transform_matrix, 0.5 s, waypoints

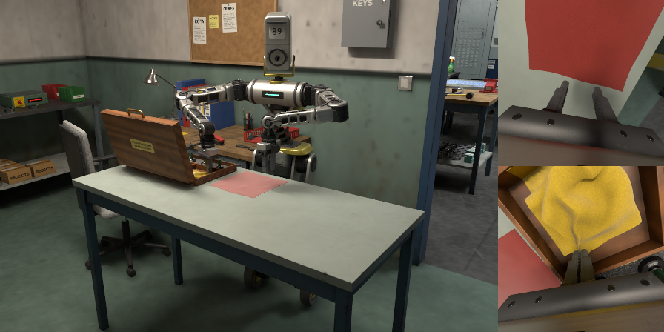R 408 -190 27, 0 0 -100, -39 -92 0, 2. L 423 136 94, 0 0 -100, -99 16 0, 44. Base. Camera 2037 950 680, -83 -47 -30, -49 87 -1
right matrix: 0.920 -0.393 -0.004 0.408 -0.393 -0.920 0.003 -0.190 -0.005 -0.001 -1.000 0.027; gripper: 0.002
left matrix: -0.161 -0.987 0.004 0.423 -0.987 0.161 -0.001 0.136 0.000 -0.004 -1.000 0.094; gripper: 0.044
base: 0.000 0.000 0.000

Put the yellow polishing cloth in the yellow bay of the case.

right matrix: 0.921 -0.389 -0.003 0.411 -0.389 -0.921 0.005 -0.185 -0.005 -0.003 -1.000 0.028; gripper: 0.006
left matrix: -0.160 -0.987 0.001 0.423 -0.987 0.160 -0.005 0.136 0.005 -0.002 -1.000 0.094; gripper: 0.054
